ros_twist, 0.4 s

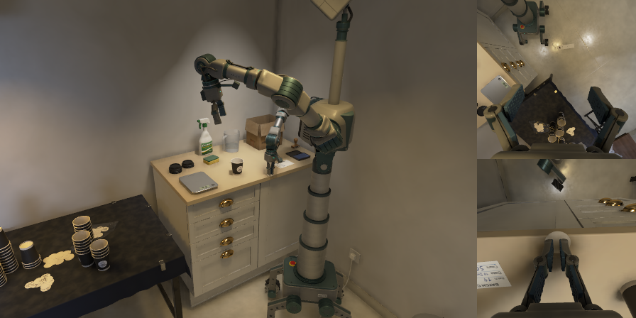R 276 -286 16, 0 0 -100, 76 65 0, 10. L 461 351 559, -24 0 -97, 0 100 0, 96. Base. Camera 224 1563 959, 12 -90 -42, -99 -14 0

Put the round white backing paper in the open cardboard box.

right_twist: {linear: {x: -0.009, y: 0.012, z: 0.000}, angular: {x: 0.00, y: 0.00, z: 0.00}}
right_gripper: {position: 0.010}
left_twist: {linear: {x: 0.000, y: 0.000, z: 0.000}, angular: {x: 0.00, y: 0.00, z: 0.00}}
left_gripper: {position: 0.096}
cmd_vel: {linear: {x: 0.000, y: 0.000}, angular: {z: 0.000}}
